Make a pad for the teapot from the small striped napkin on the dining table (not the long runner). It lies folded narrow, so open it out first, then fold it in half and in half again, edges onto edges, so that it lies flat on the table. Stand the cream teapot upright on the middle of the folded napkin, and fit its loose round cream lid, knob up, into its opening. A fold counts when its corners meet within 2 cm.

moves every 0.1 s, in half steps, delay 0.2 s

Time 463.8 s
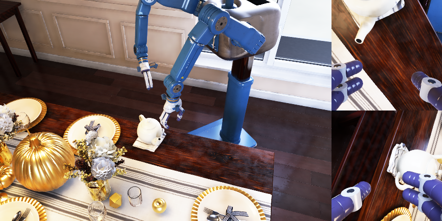C543 R469762588521570431518428433038t500472645i512527646m488527646e479642644 L506746496498600500581502558060t500539645i512463647m488463647e554620519

hold
hold
hold
hold
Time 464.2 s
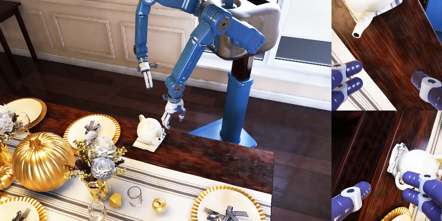C543 R469762588521569431518428433038t500472645i512527646m488527646e479642644 L506746496499600500581501558060t500539645i512463647m488463647e555620519

L505498498
L506498496
hold
hold
hold
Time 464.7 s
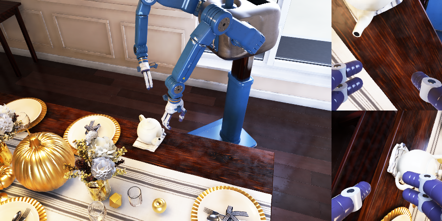C543 R469762588521569431518428433038t500472645i512527646m488527646e479642644 L507746495499600500581501558060t500539645i512463647m488463647e555620518

hold
hold
hold
hold
